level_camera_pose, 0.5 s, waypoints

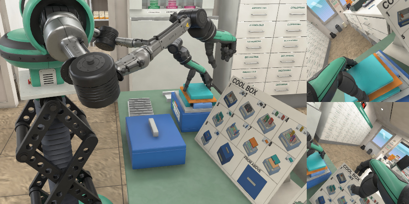R 220 263 915, 23 95 24, 77 -32 55, 36, tips 15 21 124, 24 73 126, 6 72 125, -10 41 66, -22 39 60. L 205 483 1219, 1 100 -7, -99 0 -12, 96, tips 14 11 123, 20 -102 125, 4 -101 125, -12 -101 122, -28 -96 107. Base. Camera 630, 0 41 91, 100 -1 0
R555566479523595524577468555036t500500500i500500500m500500500r500500500l500500500 L551621555501600493401500488096t500500500i500500500m500500500r500500500l500500500 B500500500

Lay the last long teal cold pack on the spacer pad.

R538556471503600504581495558036 L551621555501600493401500487082t500466504i500516503m500511501r501506501
